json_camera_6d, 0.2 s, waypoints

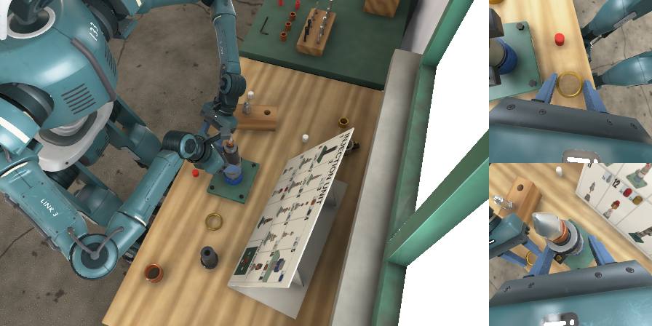R -44 -10 1065, 51 16 85, 52 73 -45, 66. L -113 -60 1203, -39 78 50, -71 -60 38, 50. Base. Camera 1032, -2 -51 -86
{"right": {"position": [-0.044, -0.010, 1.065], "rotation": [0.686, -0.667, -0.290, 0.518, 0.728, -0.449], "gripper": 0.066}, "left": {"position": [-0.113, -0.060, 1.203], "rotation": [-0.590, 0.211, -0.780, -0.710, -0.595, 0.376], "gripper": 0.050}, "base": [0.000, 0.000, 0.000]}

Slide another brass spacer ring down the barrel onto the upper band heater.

{"right": {"position": [-0.061, 0.003, 1.042], "rotation": [0.685, -0.685, -0.249, 0.547, 0.709, -0.445], "gripper": 0.066}, "left": {"position": [-0.112, -0.077, 1.167], "rotation": [-0.569, 0.228, -0.790, -0.734, -0.574, 0.363], "gripper": 0.040}, "base": [0.000, 0.000, 0.000]}
